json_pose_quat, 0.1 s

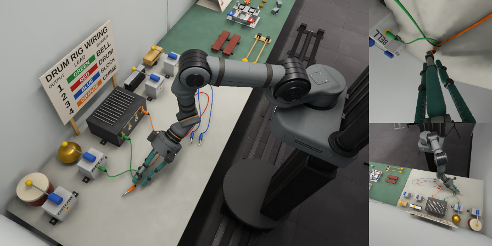R 500 474 47, 27 76 -59, -20 -56 -80, 30. Base. Camera 220 772 980, 22 -53 -82, -89 -46 7
{"arm": {"position": [0.500, 0.474, 0.047], "rotation": [0.444, -0.880, 0.151, -0.076], "gripper": 0.030}, "base": [0.000, 0.000, 0.000]}

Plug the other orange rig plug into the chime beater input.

{"arm": {"position": [0.506, 0.491, 0.033], "rotation": [0.444, -0.880, 0.150, -0.077]}}
